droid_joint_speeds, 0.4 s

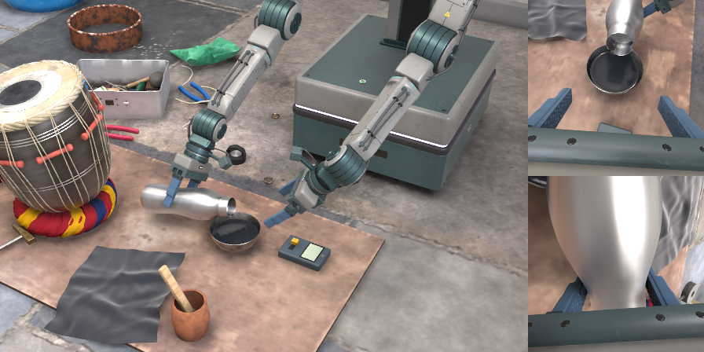R joints 21 5 45 -4 -28 -84, 685 -319 83, 61 -11 -78, 78 -2 62, 67. L joints 31 -12 35 39 -58 -91, 643 -58 147, 14 -69 -71, -98 -21 0, 110. Torso joints 287. Camera 1726 506 1137, -70 -39 -59, -49 87 0

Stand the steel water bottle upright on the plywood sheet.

[0.00, 0.02, 0.01, 0.21, -0.03, -0.12, 0.48, 0.00, 0.00, 0.00, 0.00, 0.00, 0.00, 0.00, 0.000]
